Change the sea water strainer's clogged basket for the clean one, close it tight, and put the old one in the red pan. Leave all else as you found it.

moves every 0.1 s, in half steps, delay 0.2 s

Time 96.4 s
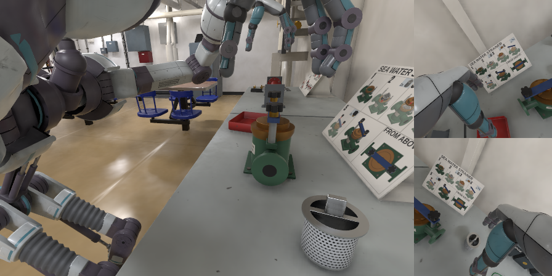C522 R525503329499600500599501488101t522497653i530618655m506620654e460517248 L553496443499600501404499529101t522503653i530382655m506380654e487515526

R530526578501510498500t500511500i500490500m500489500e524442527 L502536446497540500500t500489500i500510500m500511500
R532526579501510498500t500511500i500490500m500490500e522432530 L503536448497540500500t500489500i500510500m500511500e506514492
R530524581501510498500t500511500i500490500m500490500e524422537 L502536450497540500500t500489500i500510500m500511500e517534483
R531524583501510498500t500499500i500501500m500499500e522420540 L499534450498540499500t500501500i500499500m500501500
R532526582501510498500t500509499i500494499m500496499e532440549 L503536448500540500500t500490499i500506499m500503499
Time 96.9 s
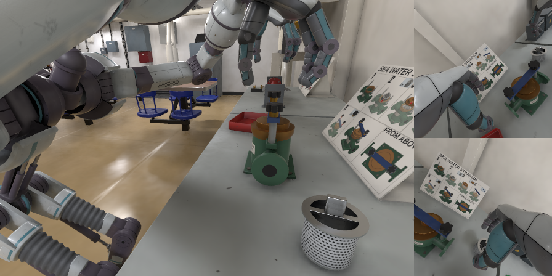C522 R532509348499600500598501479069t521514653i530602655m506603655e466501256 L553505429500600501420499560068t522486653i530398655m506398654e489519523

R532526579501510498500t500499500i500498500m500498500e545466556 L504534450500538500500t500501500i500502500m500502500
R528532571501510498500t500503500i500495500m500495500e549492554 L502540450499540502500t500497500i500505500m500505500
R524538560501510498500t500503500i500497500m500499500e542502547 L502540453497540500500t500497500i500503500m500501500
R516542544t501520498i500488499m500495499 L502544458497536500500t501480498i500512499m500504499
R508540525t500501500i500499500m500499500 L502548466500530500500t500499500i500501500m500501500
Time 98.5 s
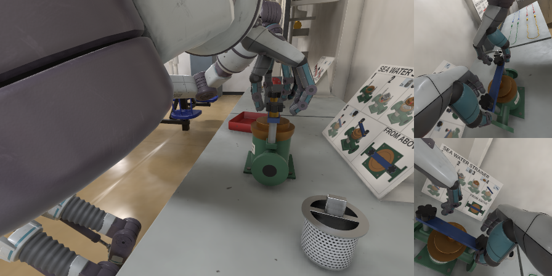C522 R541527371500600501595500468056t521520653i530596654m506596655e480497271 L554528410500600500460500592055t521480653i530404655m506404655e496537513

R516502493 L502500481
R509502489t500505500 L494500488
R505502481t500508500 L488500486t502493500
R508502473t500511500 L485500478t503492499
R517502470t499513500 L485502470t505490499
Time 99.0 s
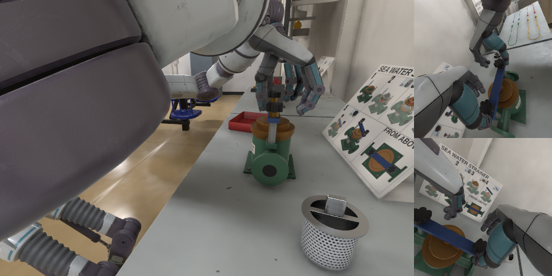C522 R544527369500600501595501468064t522512653i530596654m506596655e479498270 L553528406500600500460500592061t519486653i530404655m506404655e497536510

R525502472t498516499 L490502464t506488499
R535502479t500519499 L503502461t504485499
R540502491t503520499 L517504465t501484499e513490477
R539502506t507517499 L527504476t497486499
R529502521t508510499 L533504491t495491499
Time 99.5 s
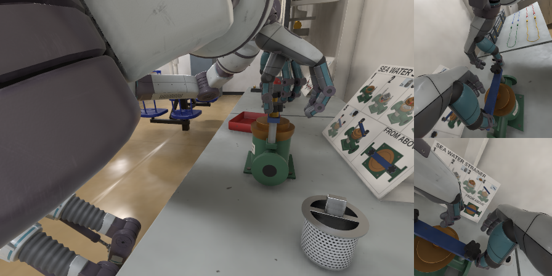C522 R548527363500600501595501468058t515518653i530596654m506596655e478499268 L550527398500600501460500592057t527482653i530404655m506404655e500536505

R517500529t507503500 L533502501t494496500
R507500533t506498501 L531500509t493501500
R498502534t505494501 L526500518t494505501
R488502531t503491502 L519500528t495508501
R480502525t502488502 L509502533t496510501
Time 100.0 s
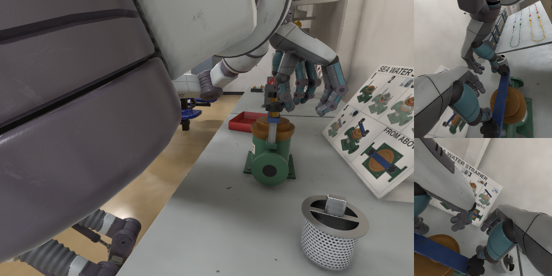C522 R554527368500600501595501468043t523533652i530596654m506596655e482498274 L558528397500600501460499592044t523469652i530404655m506404655e502535503

R471502517t499486502 L498502534t498513501
R464502507t497485501 L488502531t500514501
R464500494t494486500 L476500524t503514501
R469496481t491488500 L469500513t505510501
R478496473t490493499 L466500501t507506501
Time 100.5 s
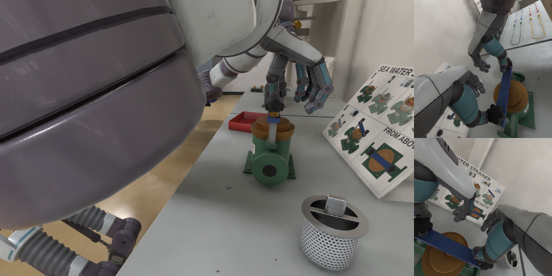C522 R549528373500600501595501468054t530522654i530596654m506596655e482497274 L559528404500600500460500592054t515479653i530404655m506404655e499536508

R491498467t490498499 L466500491t507502501
R502498466t491503499 L471500479t508498501
R512498469t493507500 L478500473t507494500
R523498475t496510500e488498486 L489500468t506491500
R529500483t499512500 L501502467t503489500
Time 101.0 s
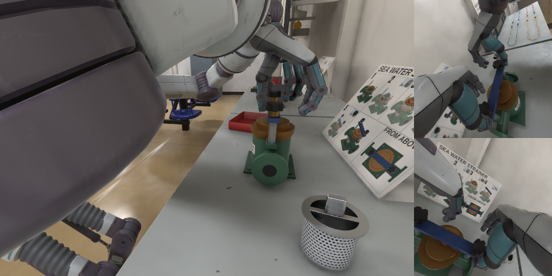C522 R545527366500600501595500468067t519509653i530596654m506596655e478498269 L551528404500600500460500592067t521491654i530404655m506404655e498536509

R535500495t503513500 L514502470t500488499
R535502507t506513500 L526502477t498488499
R531502519t509511500 L536502488t495490499e512490482
R520502529t511507501 L537502499t493493499
R508502535t512502501 L534502512t491497500
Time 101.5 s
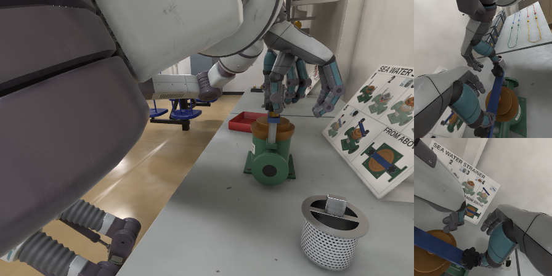C522 R552527363500600501595501468054t512522652i530596654m506596655e479498270 L553527396500600501460499592055t529479653i530404655m506404655e501535503

R497500536t511497501 L531502522t491502500
R485502534t508493501 L519502531t492506500
R476502527t504489501 L510502536t494509501
R469502516t501487501 L497502536t497511501
R466500504t497487501 L485502532t500513501
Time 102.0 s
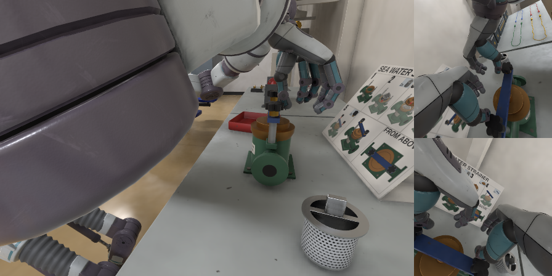C522 R552527372500600501595501468046t528529652i530596654m506596655e483497275 L560527400500600501460499592046t518471652i530404655m506404655e501535504

R468500492t495488501 L475500521t502511501
R472498480t492491501 L468498511t505509501
R480498471t490495500 L464498500t507505501
R489498466t489499500 L466500491t508502501
R502500466t489504499 L472500480t509498501
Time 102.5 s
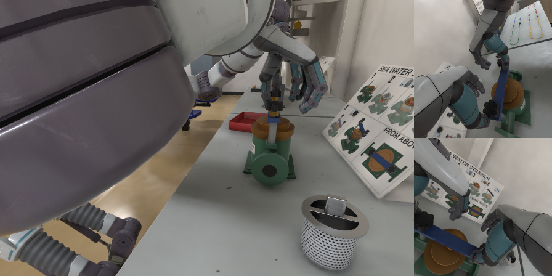C522 R546527371500600501595500468062t529513654i530596654m506596655e481498272 L556528406500600500460500592061t515485653i530404655m506404655e498536509

R515500466t491508499e482498478 L481502472t508494500
R524502473t495511499 L493502467t506491500
R531500484t499513500 L503502467t503489499
R532504498t503513500 L515504471t500487499
R534502509t506512500 L526504480t497487499
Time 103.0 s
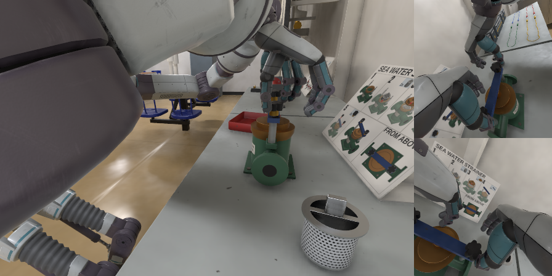C522 R547527363500600501595500468064t514512653i530596654m506596655e477498268 L550527400500600501460500592065t526489654i530404655m506404655e499536507

R529504521t508509500 L534502489t494490499
R522502530t510506500 L536502500t491494500e507490488
R508504535t510501501 L533502513t489498500
R497502536t509496501 L527502524t490503500
R484502533t507492502 L519502531t491507500
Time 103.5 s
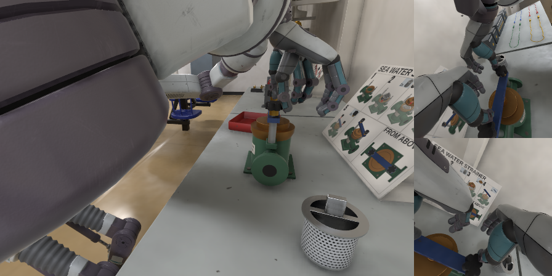C522 R554527366499600501595501468046t517529652i530596654m506596655e481498273 L557527396500600501460499592047t527471652i530404655m506404655e502534502

R474502526t505488502 L510502536t494511501
R468502515t501486502 L497502536t497513501
R465500503t497485501 L485502532t501513501
R465500490t494487500 L474500520t504511501
R471500479t491490500 L470498512t506508501
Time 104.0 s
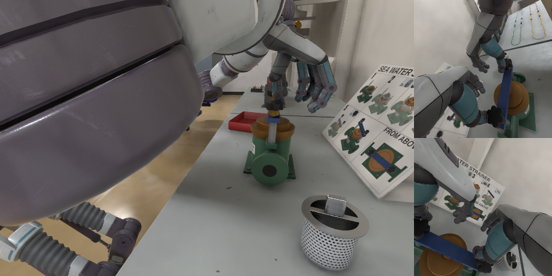C522 R550527373500600501595501468051t530525654i530596654m506596655e483497275 L560528404500600500460499592052t515477652i530404655m506404655e499535507

R480498474t490495499 L470498499t507504501
R490498471t489500499 L475500493t507501501
Rt490504499 L485500493t507498501
Rt493508500 Lt507494500
Rt496509500 Lt506492500
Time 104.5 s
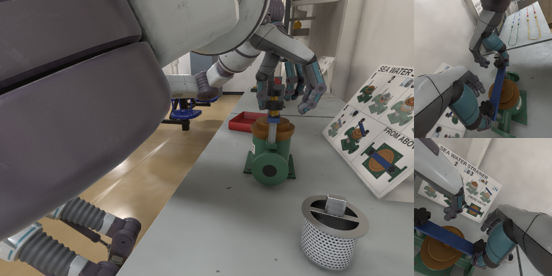C522 R545527368500600501595500468066t522510653i530596654m506596655e479497270 L553527405500600500461500592064t518489653i530404655m506404655e497536510

Rt498510500 Lt505490500
Rt500511500 Lt504489500
Rt502512500 Lt503488499
Rt503513499 Lt502488499
Rt503514499 Lt502487499
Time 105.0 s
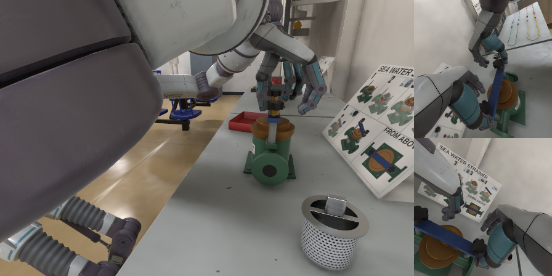C522 R544527368500600501595500468063t517513653i530596654m506596655e479497270 L553527406500600500460500592062t523487654i530404655m506404655e497536510

R505500494t504514499 L501500493t502486499
R507500488500502500500t505515499 L496500489500504500500t502485499
R511500480500506500500t505516499 L491500483500510500500t502484499
R517500473500510500500t505517499 L488502473500514500500t501483499
R524500470503514500500t505518498 L490502464502516501500t501483498
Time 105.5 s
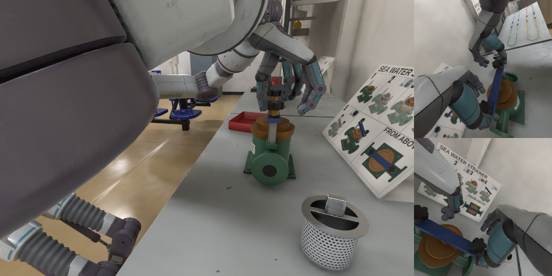C522 R544527367500600500595500468062t519514653i530596654m506596655e478498269 L552527405500600500462500593061t522485653i530404655m506404655e498536510

R532502477503514500500t506519498 L498504460502518501500t499482498
R536504488500514500500t508518498 L509504463500520500500t496484498
R534504502499514502500t509511499e511482519 L519504477500520500500t495493499
R527502514498514499500t506503500e511472524 L518500487499520502500t494499500e513490477
R517498521498514499500t504497501e513470528 L521498496499518502500t494505500e512492479
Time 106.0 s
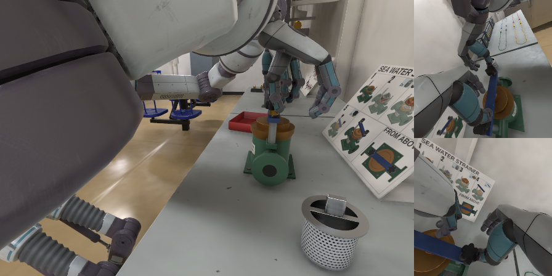C522 R550527361499600501591501458044t521532651i530596654m506596655e479497270 L550528396500600501477499597044t526469652i530404655m506404655e502537502

R508500525498514499500t503493502e513468531 L523498500500518500500t494508501
R500502528500514500500t501489502e512468530 L522500510500518500500t495511501
R493502528500512500500t499487502e510472529 L519502521500520500500t495512501
R483500525498512499500t498487502e505472522 L510502529498520499500t497513501
R474500520498512499500t496485501e500472516 L499502533500518500500t499514501
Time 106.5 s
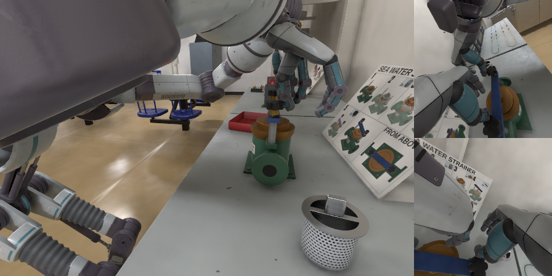C522 R553527366500600501585501447044t526532652i530596654m506596655e482489277 L555527396500600501493499600045t520469652i530404655m506404655e504535498

R467498512498512499500t494483501e498478509 L488498534500518500500t502513501
R463498501500512500500t492484500e494484501 L479498529500518500500t505511501
R464498487500512500500t489487500e489488491 L475498521500516500500t507507501
R471498482500510500500t492497500i500499501m500498500e485480490 L474498513500514500500t506499501i500502500m500502500
R479498488t495502500i500495501m500494500 L481498511t504499500i500505500m500506500
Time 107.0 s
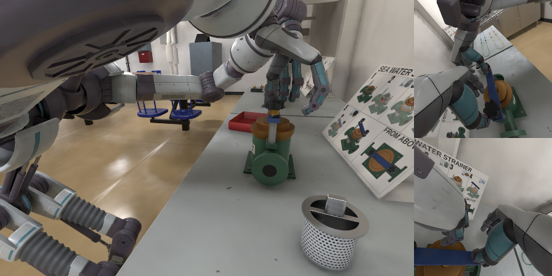C522 R547527370500600501578501438061t527515654i530596654m506596655e481484279 L554527404500600500510500599061t516485653i530404655m506404655e502536500

R487494500t497502500i500492500m500491500 L490496512i500508500m500509500
R489496507i500490500m500490500 L496496515502500501500i500510500m500510500
R490498510i500489500m500490500 L500496513i500511500m500510500
R490500510t500501500i500494500m500495500 L503500512i500510500m500505500
R491500508i500494500m500494500 L503502512i500505500m500506500
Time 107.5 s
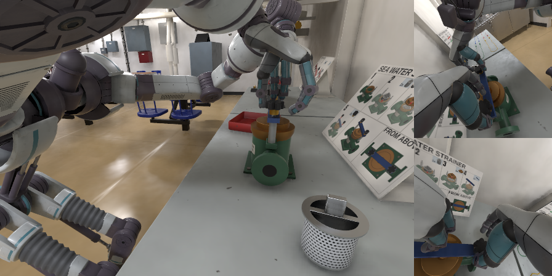C522 R543526368500600501576501435054t521512654i530587655m506585655e480482279 L551526407500600501515499599051t521486653i530414655m506415655e501536502

R491500508t500506500i500496499m500498500 L503502512t501494500m500502500
R492500507t501519498i500488497m500494498 L503498510t501481498i500508497m500506498
R492500507t500505500i500498500m500498500 L502498507t502468494i500518494m500509496
Rt500502500i500499500m500499500 L502498507t503463490i499525490m500513494
R494500508t500504500i500496499m500499500 Li499525490m501510496
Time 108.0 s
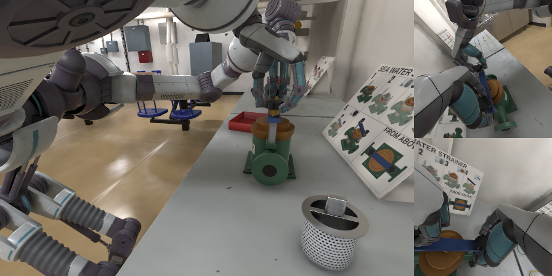C522 R541526370500600501576501435035t522524653i530580655m506578654e480481280 L551527409500600501515499599030t522472652i530421654m506423653e501537504

R495500506500492500500t501522496i499485495m500493497 L498498506500494500500t503467490i499530489m501511497
R496500505500456500500t503535491i499475491m500488495 L499496504500460500500t504467490i499531489m501512497
R496500505500416500500t503536488i499471489m501485494 L499496504501422498500
R493498502500396500500m501486494e449546413 L498496506501404498500
R493498502502392501500t503535488i500470489m501484494 L498498503498404499500t502470491i503528490m501508497
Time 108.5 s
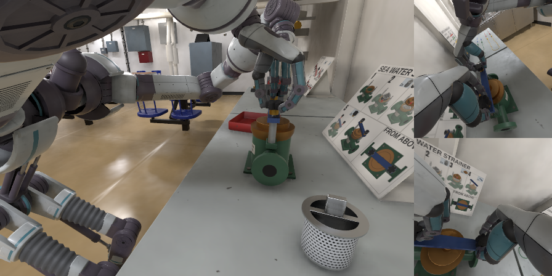C522 R541526371500600501587500452030t522530652i529581655m505579655e477484273 L551527410499600501497499600026t522470652i527421655m505427653e498537509

R493498502502396501500 L496496505498406499500t500476493i504525491m502506497
R493496499503400500500e462556442 L495496503500410497500t500481495i503522493m501503499e488470521
R493496499503404500500 L494498501501414498500t500485497i501520494m501502499
R494496498504408501500t505533489i497473490m501485494 L494496501501416498500t501487497i500518494
R495494496504418501500t505531490i497474490 L496498499501416498500t502488498i500517495
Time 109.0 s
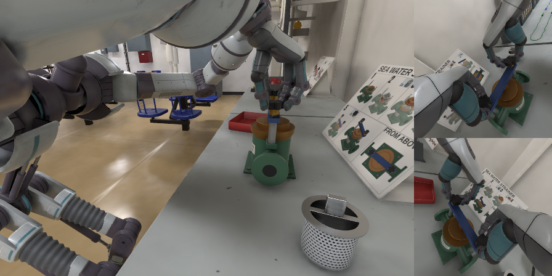C522 R540526372500600499588501548028t520531652i532580655m505579655e468497258 L552526410499600500419499558025t521469652i530421655m506428654e494531516

R495488496502450501500t505530491i497475491m501486494 L494496498501410498500t502488498m500502499e527460460
R495484496502482501500t504528492i498476492m501487495 L494494498501412498500t503485497i499519494m500503499
R495482496t503527492e497488500 L494488495502444497500t503481495i499521493m500504499e522460463
Rt502526493i498477492m501488495 L494484495t504480495e507470488
Rt502525493 L493486497501496498500m500503499e500480500
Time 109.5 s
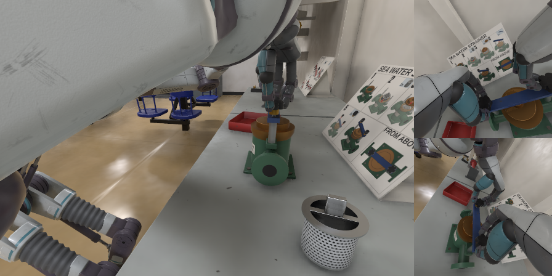C522 R540526372499600500563501577029t522530653i531581655m505579655e468504257 L552526411499600499400499494025t520471653i530422655m506428653e499523508

Rt502524494i499479493m501489496 Li499518493m500502499
Rt502523494
Rt502522494i499480493m501490496 L497496498t504481496i499518494
Lt503488498i499514496m500499501
Lt503487497i499515495m500499500
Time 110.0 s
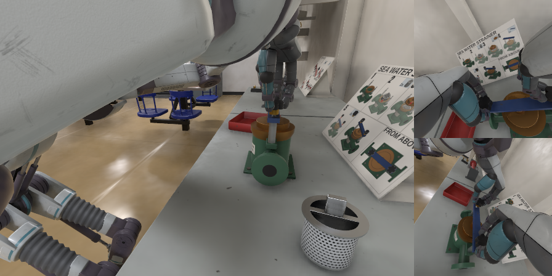C522 R540525372499600500564500577029t522530653i531581656m505579655e468503256 L551525410500600500400500490025t520471653i530423655m506429653e499520508

Rt502523494i499479493m501489495 L496496499
Rt502524493i499478492m501488495 L494494498t503488497i500515495m500499500
Lt503486497i500515495
Lt503482496i500517494m500501500
Rt503525493 Lt503481496i499518494
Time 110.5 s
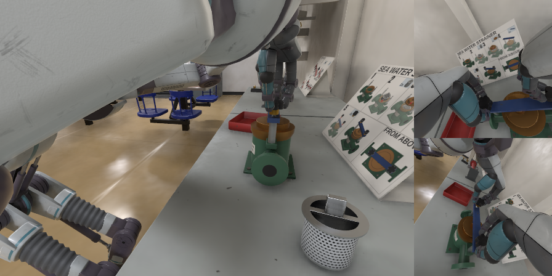C522 R539525372499600500563500577029t522530653i531581655m505579655e468503256 L551524410500600500400500490026t521472653i530423655m506428653e499520508

Ri499477492
R497486495t502517496i499485496m501492497 L493494499500502500500
R497496498t500504499i500496499m500498499 L483482505500504500500e489472517
R497502498t500499500i499500500m500501500 L470472512500508500500e476450537
R497502498i500501500 L448476523500516500500t504480495i500519493e458442559
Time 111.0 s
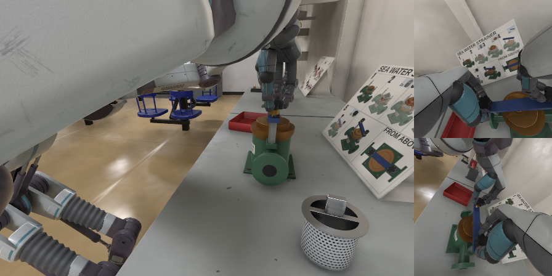C522 R539525372499600500563500577030t522530653i531581656m505579655e468503256 L551524410499600500400499491026t521472652i530423655m506429654e499518509

Rt500499500 L436492528500524500500t504477494i500520492m500502499e445452572
Rt500499500i500500499m500500499 L434506534500526500500t504475494i499522492m500503499e440474578
R498502499500510500500t500496500i500502499m500503499 L438522532499526502500e446500567
R498502499499542502500t500494500i499508499m501509499 L452548525499524502500
R500498500499572502500t500492500i499512499m501514499 L468564518499522502500t504477494i499521492m500501499
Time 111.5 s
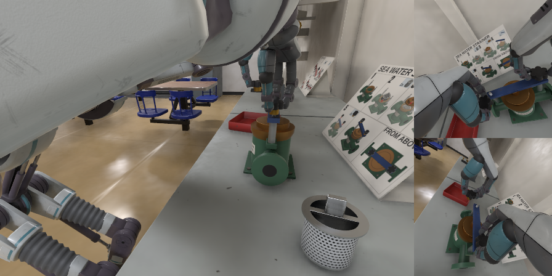C522 R539526372499600500564500577034t522528653i531584655m504582655e467503256 L537521417501600501400501509025t521471652i530423655m506429653e486509526

R502498501498586499500t500491500i499511499m501513499 L475576516499522502500t504479495i499520493e470562537
R503498502498590499500t500494500i500506500m501507500e521460532 L478580515499522502500t504480495i500519493m501500500
R502498504498596499500t500498500i500501500m500501500 L476586514499522502500t504485497i500516495m500498501
R502498501498602499500t500501500 L474590513499524502500t503485497m500498501
R502498501497608498500t500502500 L472594513499526502500t503483496i499518494m500499500
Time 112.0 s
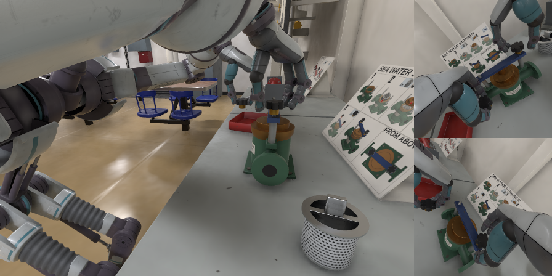C522 R540526372498600501598501520059t521518653i530597654m506597654e470493262 L528539421500600501404500529025t521471653i530423655m506429653e477522537

R502498501496610499500e555442595 L472592513499526502500t503481496i499520493m500501500
R502498501496594499500t500503500i500498500m500498500 L477586512500524500500t503480495m500502499
R502500501494554501500t500506500i500494500m500494500e523462554 L485574509500520500500t504478495i499521492
Rt500509500i500491500m500491500 L492560501499512502500
R500500497t500511500i500490500m500490500 L497542498499506502500e484512513
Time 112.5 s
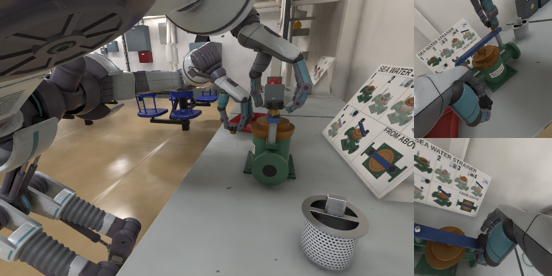C522 R540526372501600502578501437054t522521653i530595654m505595654e481482280 L522562425500600501413499549025t521471652i530423655m506428654e466534545

R500500497500500500500t500510500i500489500m500489500e497494500 L498528499t504483496i499518493m500499500
Rt500499500i500496500m500497500 L502520501
R500500500t500509498i500496499m500500499 L502514501t502489498i500511496
Rt502524493i499488496m501497498 Lt500498500i500502500m500501500
R500500500500484500500t503530491i499484495m501494497 Lt499500500i501500500m500501500
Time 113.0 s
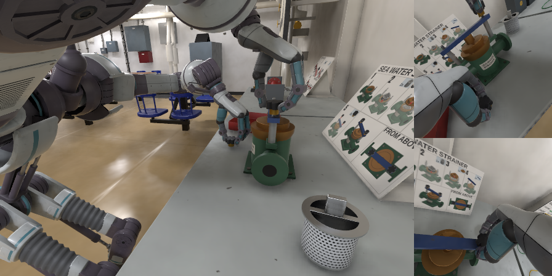C522 R540526371500600501576501435035t522528653i530583655m505583654e481480281 L521571425499600501415499553026t522472653i529423655m506428653e464536547

R501498498500442500500t503527492 Lt500501500i500499500m500499500
R500498497500408500500t503528491i500483494m500492497
R499498494501394498500t504532489i500481493m500491497e448548412 L500498497i500499500m500498500
R501498496503394500500 Lt500503500i500497500m500496500
R502498497503398500500t505536487i499477492m501488496 Lt500507500i500490500m500489501
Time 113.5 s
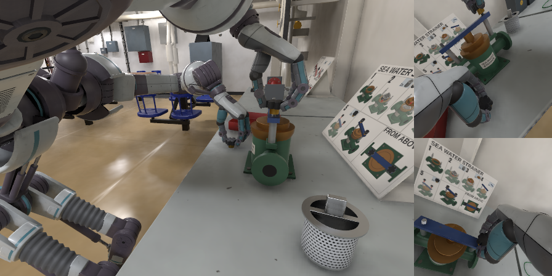C522 R540526372499600500597501475029t521533652i530582654m506583653e474487268 L521572425499600500415499553030t521474653i530420655m506427653e463536547

R502498497503402500500 Lt500510500i500487499m500482501
R502498497504406498500e477554461 Lt500510500i500487499m500482500
R502498497504410501500 Lt500505500m500488500
R503494500504428501500 Lt500501500i500497500
R504490501503460500500 Lt500498500
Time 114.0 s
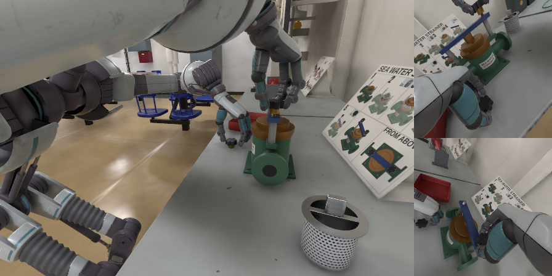C522 R539525371499600499576501565028t521533652i530581653m506582653e467500257 L521572424499600500415499553059t521485653i530404654m505406654e464536547

R503488502
R502490501 Lt500497500
hold
Lt500498500
hold
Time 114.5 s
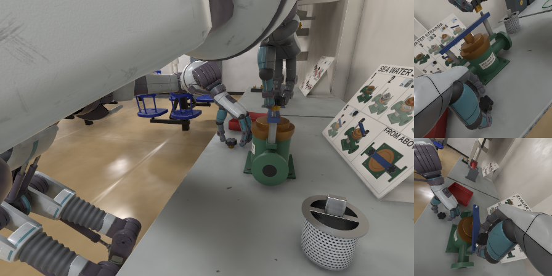C522 R539524372500600500563501577028t522533652i530581654m506582653e468503257 L521572425499600500415499553058t521482653i530404654m505404654e463536547

R500498500
L500500500
L502502501
R500498500 L503504500
hold
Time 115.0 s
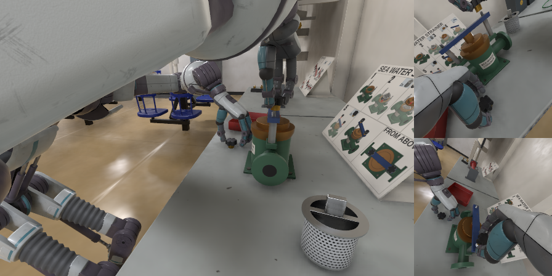C522 R539524371500600500563500577028t522533652i530581654m506582653e468503257 L521572424499600500415499553057t521481653i530404654m505404654e464536547

hold
R497498500 L502496501
R488486503500502500500e496488499 L502478501
R475476506500504500500e490476497 L503456500
R453478508500508500500 L504434495498496499500
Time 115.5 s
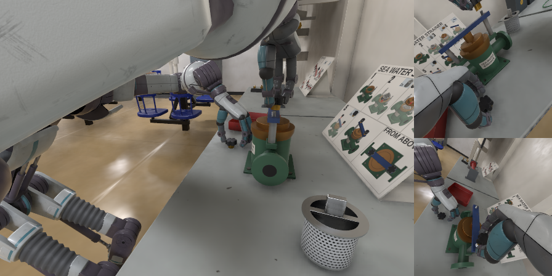C522 R538522372499600500564500577028t522533652i530581654m506582653e468502257 L522571425499600501415499553057t521481653i530404654m505404654e464535547

R436488510500514500500 L505420491500494500500t500498500i500502500m500501500
R428500509500516500500 L508408486501492498500t500495500i500505500m500505500
R431514509502516501500 L513400480501490498500e545454467
R445546508502516501500 L518398471500490500500t500496500i500505500m500505500e552448457
R457576506500514500500 L522400466502490501500t500497500i500504500m500504500e557448451
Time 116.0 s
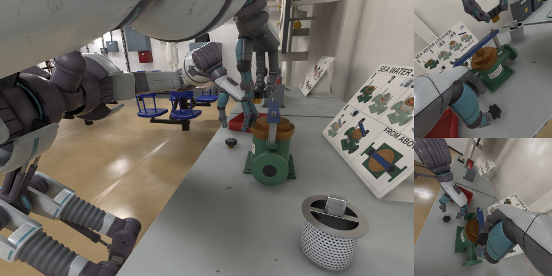C522 R525520374500600500571500570028t522533652i530581654m506582653e462498253 L523552423500600500413500549050t521478653i530407654m505407654e471528542

R462596506499514502500 L526404462502490501500t500497500e559446442
R461600504500516503500 L531408458500490500500t500497500
R458598505502516501500e493532489 L536428452500492500500i500502500
R458598505500514500500e496532489 L542456444501492498500t501489498i500508498m500504499
R463596501500514500500t506536487m500487495 L552482429501490498500t500499500i499500500m500500501
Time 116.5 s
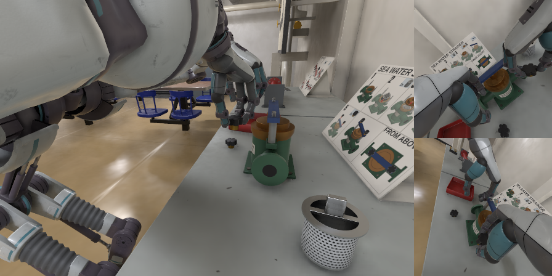C522 R513541376499600500581501559028t522533652i530581654m506582653e460505249 L530527413499600500409500540041t522474653i530412654m506412654e485515527

R470592499500514500500 L560494415500490500500t500495500i500503500m500502500
R479580501500512500500 L555506418500490500500t499504501i500496501m500498500e551488420
R486566502500510500500 L542514434500490497500m500499500e537490435
R492546504 L524530463500492497500e520506465
R495534503 L511546486500494497500e507520491
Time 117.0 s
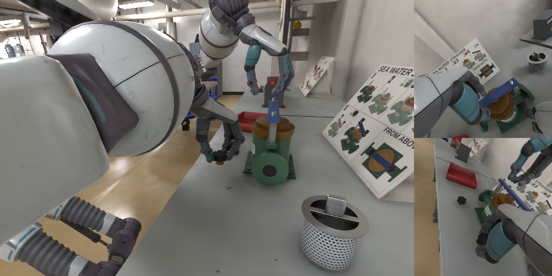C522 R505565376499600501587501549028t523533652i530581654m505581653e461514249 L543524394498600501405498532035t522469653i530415654m505413654e499511507

R499522502 L504548498
R503516500t503528492i499483495m501491497 L500536503
Rt501510498i500494499m500497499 L499526502
R500500500t500499500i501500500m500501500 L500516500
R500498500i500501500 L500510500
